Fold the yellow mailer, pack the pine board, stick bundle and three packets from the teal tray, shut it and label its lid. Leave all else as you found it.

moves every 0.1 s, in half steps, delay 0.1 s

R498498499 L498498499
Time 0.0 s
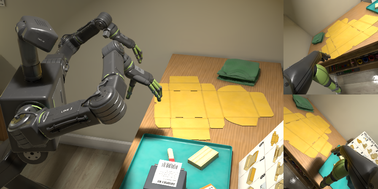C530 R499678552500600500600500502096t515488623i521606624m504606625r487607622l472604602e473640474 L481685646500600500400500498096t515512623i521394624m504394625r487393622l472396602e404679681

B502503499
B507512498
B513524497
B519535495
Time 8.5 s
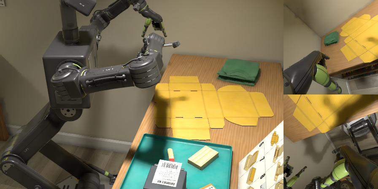C530 R503666638489496599472596501072t515488623i515605624m506544574r490540566l479539560e501637517 L514670692500600500400500504071t515512623i515396624m506456574r490460566l478461560e440664731

R547478522524576613500e504520495
R556486511523574615500e504518495
R561496503523572615500
R558506497522572612500
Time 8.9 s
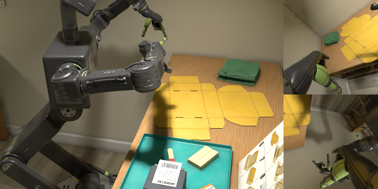C530 R520664641557502582421530554072t515488623i515605624m506544574r490540566l479539560e502640516 L514670692500600500400500504071t515512623i515396624m506456574r490460566l478461560e440664731

R552516489522570609500
R544522483523568605500
R537530476523566599500e503502508
R526536473521566595500e502494510
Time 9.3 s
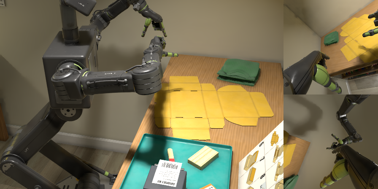C530 R530671636573546550462467586072t515488623i515605624m506544574r490540566l479539560e502641516 L514670692500600500400500504071t515512623i515396624m506456574r490460566l478461560e440664731

R517538468522566588500e504496511
R507544461520566581500e502498510
R501546456517566573500e504496511
R495550451515564566500e502496513
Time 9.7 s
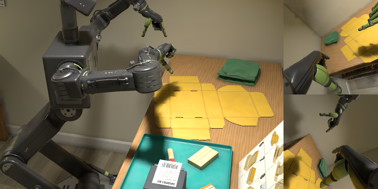C530 R532682628557577529525451583072t515488623i515605624m506544574r490540566l479539560e503641518 L514670692500600500400500504071t515512623i515396624m506456574r490460566l478461560e440664731

R489548448513564559500e502494513
R485546444508564552500e502494513
R480540443506562545500e502494513
R477536444504558538500e502494513
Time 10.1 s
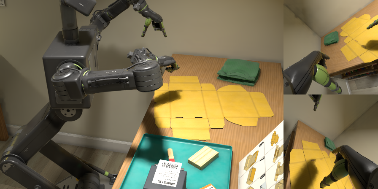C530 R527694614528595513581469549072t515488623i515605624m506544574r490540566l479539560e503641520 L514670692500600500400500504071t515512623i515396624m506456574r490460566l478461560e440664731

R476532445501552530500e502494513
R478526446498548524500e502496513
R476522451496544520500e501496511
R478516455497538516500e502496510
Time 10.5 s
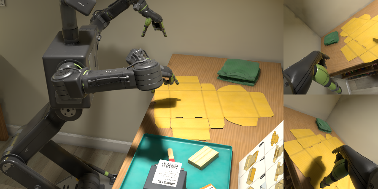C530 R522701602514599505598485517072t515488623i515605624m506544574r490540566l479539560e503640521 L514670692500600500400500504071t515512623i515396624m506456574r490460566l478461560e440664731

R480510462496532510500e503496508
R485506469496526507500
R487508473495520506500
R490502481497514503500
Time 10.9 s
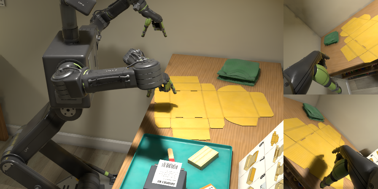C530 R519703596509600501600491500072t515488623i515605624m506544574r490540566l479539560e504640522 L514670692500600500400500504071t515512623i515396624m506456574r490460566l478461560e440664731

R494500489499508502500
hold
hold
hold
hold
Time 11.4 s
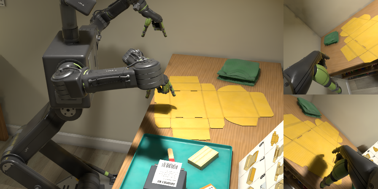C530 R518703595509600500600491496072t515488623i515605624m506544574r490540566l479539560e504640522 L514670692500600500400500504071t515512623i515396624m506456574r490460566l478461560e440664731

R497496497
hold
R498496496
hold
hold
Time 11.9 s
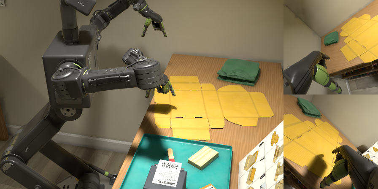C530 R518702595509600500600491496072t515488623i515605624m506544574r490540566l479539560e504640522 L514670692500600500400500504071t515512623i515396624m506456574r490460566l478461560e440664731

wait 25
L498500499
L500504500499504502500
L503510500495506503500
L508516499493508505500e507522498
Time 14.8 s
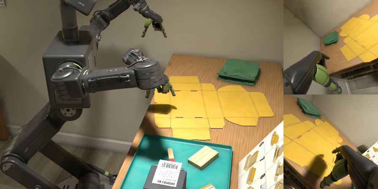C530 R518702595509600500600491496072t515488623i515605624m506544574r490540566l479539560e504640522 L515672692498600497400498507071t515512623i515396624m506456574r490460566l478461560e440665731

L511522499493512505500e511530496
L512526495492516503500e512534495
L515530492489520504500e517538493
L520534486488522505500e522540490
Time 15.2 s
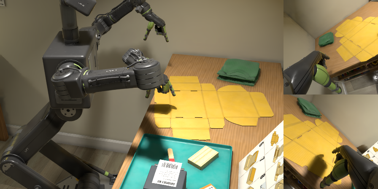C530 R518703595509600500600491496072t515488623i515605624m506544574r490540566l479539560e503640522 L518678691494599492402496518071t515512623i515396624m506456574r490460566l478461560e443672730

L525538480486526504500e527542487
R498500499 L530542471487530502500e534546485
L534544461486534501500e543544481
L537540450487538500500e548540478
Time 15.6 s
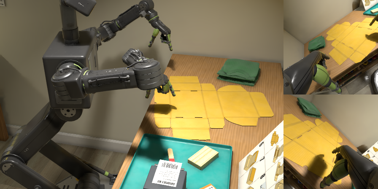C530 R518703595509600500600491496072t515488623i515605624m506544574r490540566l479539560e503641522 L524687685488598483409496541071t515512623i515396624m506456574r490460566l478461560e451681727

L538540440487540497500e553534472
L540538432488542495500e557530470
L543534423491544495500e563520467
L541530416494544492500e565512464
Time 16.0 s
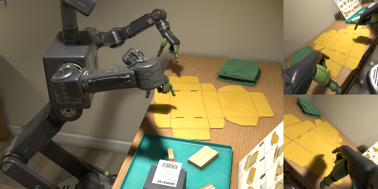C530 R518703595509600500600491496072t515488623i515605624m506544574r490540566l479539560e504640522 L534696670484597480427502568071t515512623i515396624m506456574r490460566l478461560e464687720

L538524414496544489500e564504463
L533522412498544487500e565500461
L530516413500544487500e564492460
L528514416502542489500e562484459
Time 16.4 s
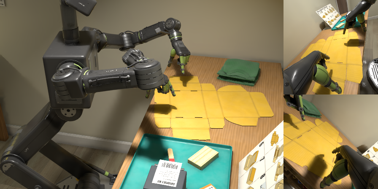C530 R518703595509600500600491496072t515488623i515605624m506544574r490540566l479539560e504640522 L543702649485598485459508591071t515512623i515396624m506456574r490460566l478461560e479687711

L525510422503538487500e557478462
L520508428505536485500e551474462
L517506438507532485500e544472464
L514504446509528487500e540470466
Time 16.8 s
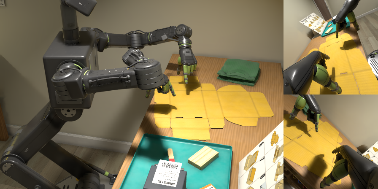C530 R518702595509600500600491496072t515488623i515605624m506544574r490540566l479539560e504640522 L547704635491599491483507598071t515512623i515396624m506456574r490460566l478461560e491681702

L512504455508526488500e535472469
L512500465506522490500e528474474
L509500471507516492500e524478478
L505500478505512494500e517484483
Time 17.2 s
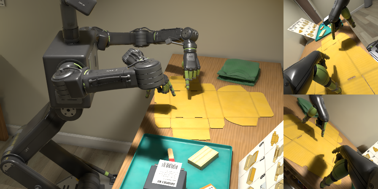C530 R518703595509600500600491496072t515488623i515605624m506544574r490540566l479539560e504640522 L551705627497600498500502600071t515512623i515396624m506456574r490460566l478461560e497675696

L503498487504508495500e510490488
L501496493501504496500e505494494
hold
hold
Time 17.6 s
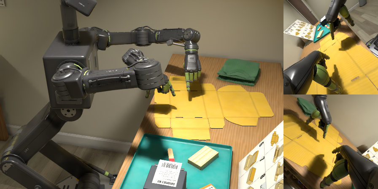C530 R518703595509600500600491496072t515488623i515605624m506544574r490540566l479539560e504640522 L551706626500600500504500600071t515512623i515396624m506456574r490460566l478461560e499674695

hold
hold
hold
L497496497
hold
L497496497
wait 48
R496506499t500502500i500496501 L496504499
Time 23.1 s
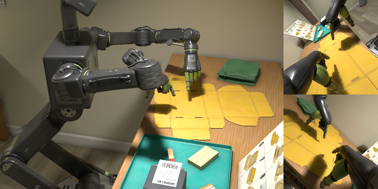C530 R518703595509600500600491496072t515488623i515605624m506544574r490540566l479539560e504640522 L551705626500600500504500600071t515512623i515396624m506456574r490460566l478461560e499674695

R492516501t500504501i500490503 L496514499
R489526501t500517504i500478504m500500498r500501498l500500498 L496522502
R489532501t500513501i500488500m500499500r500501500l501500500 L495526503
R489536501t500511498i500493495m500500501e507518514 L496530502
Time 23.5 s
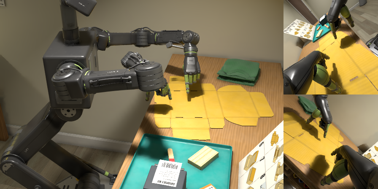C530 R516708595509600500600491496050t515500626i515587627m506544573r490540565l479539558e505644524 L551710626500600500504500600071t515512623i515396624m506456574r490460566l478461560e497676695

R487538502i500498490m500500501r500500501l500500501e507518514 L496532502
R487536502t500505493i501492483 L496530502
R486532501t500510487i501490486 L496526502500498500500
R489524501t501510485i501492491 L496520502
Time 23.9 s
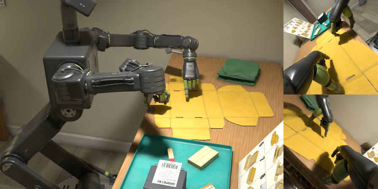C530 R514717596509600500600491496033t516512615i516577609m506544574r490540566l478539559e506648527 L550718627500600500503500600071t515512623i515396624m506456574r490460566l478461560e496680696

R490520499500498500500t501510488i500497497 L496516502
R496510499t500504494i500498499 L497508500
Rt500503498
Rt500502499i501496499m500500498r500500499l500500499
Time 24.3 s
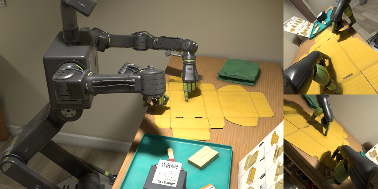C530 R513719596509600500600491497025t516518606i516574607m506544574r490540566l478539559e507650528 L550720627500600500503500600071t515512623i515396624m506456574r490460566l478461560e495681697

Rt500503500i501495499m500500497r500500497l501500497
Rt500501500i500501500m500500501r499500500l501500500
R500502497t500499500i499503501m500500502r500500501
R504506495500500497500t500499500m500500502r500500502l500500502 L497500497
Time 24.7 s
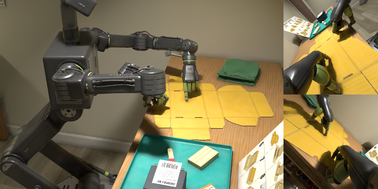C530 R513720596509600500600491497024t516520606i516574607m506543574r490540566l479539559e507651527 L550720627500600500503500600071t515512623i515396624m506456574r490460566l478461560e495681697

R507510495500500494500
R507512498500500494500 L498502499
R506512500 L498502499i500498499
R505510497 Li500497499
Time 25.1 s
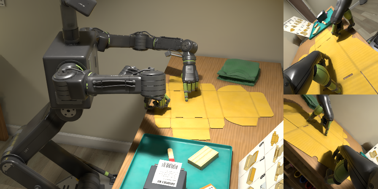C530 R515723596512599499599488497024t516520606i516574608m506544574r490540566l479539560e507653528 L550720627500600499503501600071t515513623i515397624m506456574r490460566l478461560e495681696

R503504497
hold
Li500498499
hold
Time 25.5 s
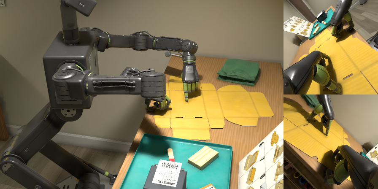C530 R516723595512599499599488497024t516520606i516574608m506544574r490540566l479539560e507653528 L550720627500600500503500600073t515513623i515395624m506456574r490460566l478461560e495681696

hold
R500500500 Lt500499500
R503500500 L498502499i500497499
R504500498
R507500498
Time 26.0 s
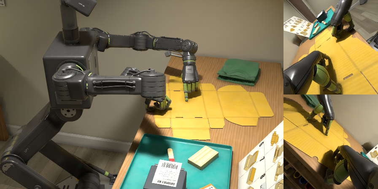C530 R516724596512599499599488497024t516520606i516574608m506544574r490540566l479539560e507653528 L550720627500600500503500600073t515513622i515394624m506456574r490460566l478461560e495681696

R507498498 Lt500498501
R505498497
hold
Li500501500
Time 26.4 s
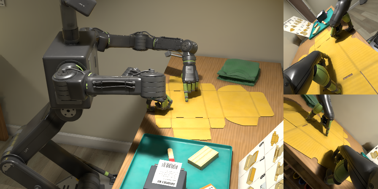C530 R518724595512599499599488497025t516519606i516574608m506544574r490540566l479539560e507653527 L550720627500600500503500600074t515513623i515392623m506456574r490460566l478461560e495681696

hold
Lt501498501
Li500501501
L498500499500500500500t501497501
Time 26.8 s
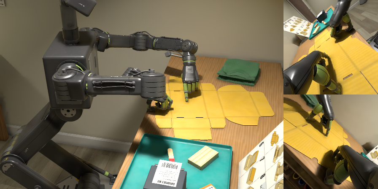C530 R518724595512599499599488497025t516519606i516574608m506544574r490540566l479539560e507653527 L550720627500600500503500600073t515513623i515393623m506456574r490460566l478461560e496681696

Rt501500500e500494503 Li500502501
hold
hold
L497502497503500500500
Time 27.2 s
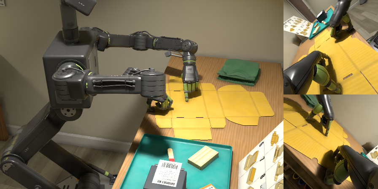C530 R518724595512599499599488497025t517519606i516574608m506544574r490540566l479539560e507652527 L550720627500600500503500600073t515512623i515394623m506456574r490460566l478461560e496681696

L497504497506500500500
hold
Li501502501
hold
Rt500501500 Li501503501
hold
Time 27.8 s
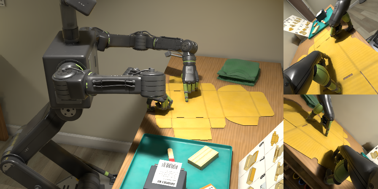C530 R518724595512599499599488497025t517519606i516574608m506544574r490540566l479539560e507652527 L550720627500600502503498600072t515512623i515394624m506456574r490460566l478461560e496680696

R500498500502500501500
R501496498500500506500 Lt501499500
R501492498499500510500
R503492500501500511500t500501499
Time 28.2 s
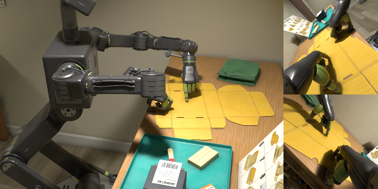C530 R518723596507600499600493497025t517519607i516574608m506544574r490540566l479539560e507652526 L550720627500600501503499600072t516512623i515394623m506456574r490460566l478461560e496681696

R504492498501502514500
R503492497500500516500 Lt500499500
R501490498501500517500t500499500
R501490498500500518500 Li501503501
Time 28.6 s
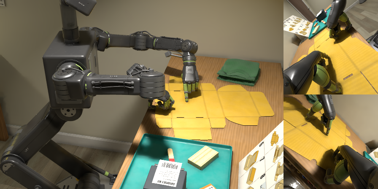C530 R518722595497600500600503497024t517520606i516574608m506544574r490540566l479539560e506651523 L550720627500600501503499600072t516512623i515394623m506456574r490460566l478461560e496681696

R501490498500500518500 Lt500497500i501504501
R501492498500500518500 Lt500496500
R503492497501500517500e497494492 Li501506501
R503494500501500514500e498494493 Lt500498501i501507502
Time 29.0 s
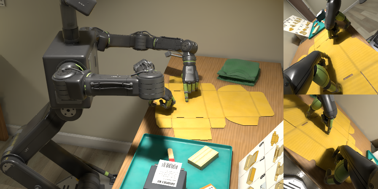C530 R518720595483599500599517497025t517519606i516574608m506544574r490540566l479539560e505650521 L550720627500600501503499600069t516509623i515394623m506456574r490460566l478461560e496681696

R503494500501500508500 Li501508503
Li501510503
Li501511503
R498498499500500500500 Li501512503
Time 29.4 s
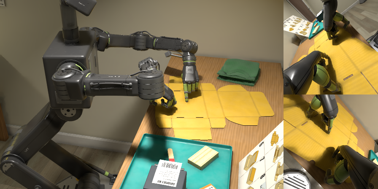C530 R519720595478597500597522497025t517519606i516574608m506544574r490540566l479539560e505650521 L550720626500600501503499600067t516508624i515397624m506456574r490460566l478461560e496681696

Lt500499500i501512503
hold
Li500511503
hold
Li500510502
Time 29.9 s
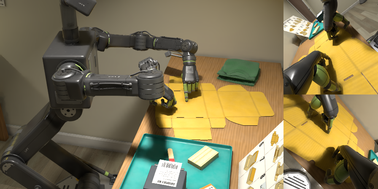C530 R519720595478597500597522497025t517519606i516574608m506544574r490540566l479539560e505650521 L550720626500600501503499600066t516508623i515399625m506456574r490460566l478461560e496681696

hold
hold
Lt500502500i501509502
Lt500504500
hold
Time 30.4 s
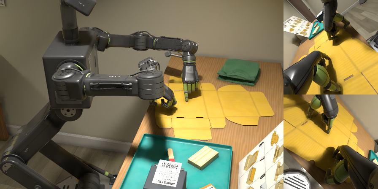C530 R519720595478597500597522497025t517519606i516574608m506544574r490540566l479539560e505650521 L550720626500600501503499600067t516510623i515399625m506456574r490460566l478461560e496681696

Lt500503499i501510502
hold
hold
hold
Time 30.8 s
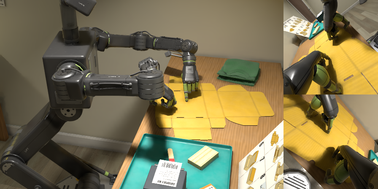C530 R519720595478597500597522497025t517519606i516574608m506544574r490540566l479539560e505650521 L550720626500600500503500600070t516513622i515400625m506456574r490460566l478461560e496681696

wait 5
R495498503500500494500
R491500508500500487500
R489500509500498479500
R488502511498498475500
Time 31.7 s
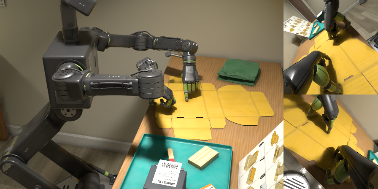C530 R518720596484599500599516497025t517519606i516574608m506544574r490540566l479539560e506649523 L550720626500600500503500600070t516513622i515400625m506456574r490460566l478461560e496681696

R488506511499500470500
R488508508501500469500
R490508505501498474500e505504528
R495510503502498483500e503502521
